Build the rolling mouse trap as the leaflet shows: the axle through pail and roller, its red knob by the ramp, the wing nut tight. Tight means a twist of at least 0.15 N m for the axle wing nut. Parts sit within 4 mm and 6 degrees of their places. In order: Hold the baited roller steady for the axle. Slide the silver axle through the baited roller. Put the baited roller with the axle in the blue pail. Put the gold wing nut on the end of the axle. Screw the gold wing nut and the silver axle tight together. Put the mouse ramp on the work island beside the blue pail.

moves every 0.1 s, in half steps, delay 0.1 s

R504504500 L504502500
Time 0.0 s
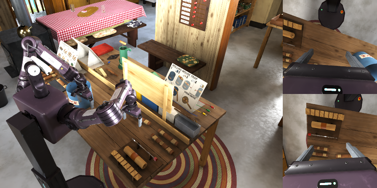C539 R479749493501600500417500556110e462663424 L396749538500600500417500556110e334638553

R503508502 L504508500
R503520502e495514492 L504518500e479512503
R503534502e493530493 L503534502e477528502
R504546500e494540491 L503544502e479538503
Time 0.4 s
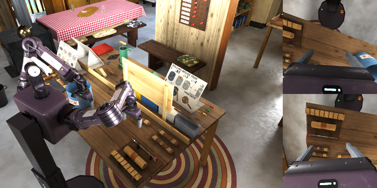C539 R479753493501600500417500556110e463667424 L396753538500600500417500556110e335642553

R506554501e498544492 L504554500e485540505
R503550502e497542493 L504550500e483538504
R503546502e495540492 L504544500e481536505
R503542502e495538492 L504540500e479536503
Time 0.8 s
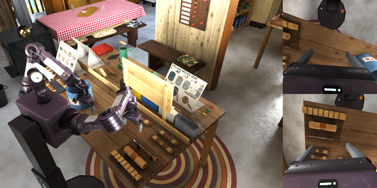C539 R479764493500600500417500556110e463676424 L396765538500600500417500556110e335651554

R503540502e493538493 L504540500e477536502
R503542502e493538493 L503542502e479538503
R503542502e494540491 L503542502e479536503
R503542502e495538492 L504542500e480536502
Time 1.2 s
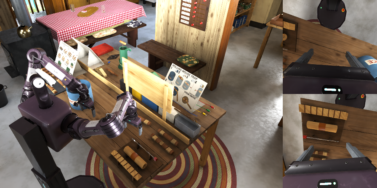C539 R479773493501600500417500556110e463685424 L396774538500600500417500556110e335660554

R506534501e491534492 L504534500e475534499
R504522500e489524491 L504520500e472524499
hold
hold
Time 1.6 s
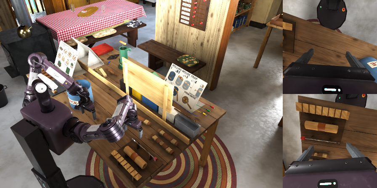C539 R479776493501600500417500556110e462691424 L396777538500600500417500556110e334666553

hold
hold
hold
B499498499
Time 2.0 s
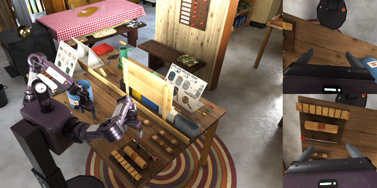C539 R479776493501600500417500556110e462691424 L396777538500600500417500556110e334666553

B497492496
B494483493
B490473489
B487465485
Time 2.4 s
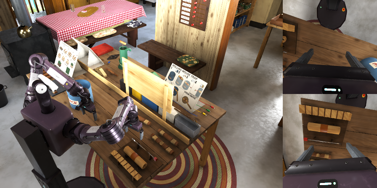C539 R483776485501600500419501558110e465691416 L401777532500600500419501558110e340666547

B484458481
B482453479
B480449478
B479446476
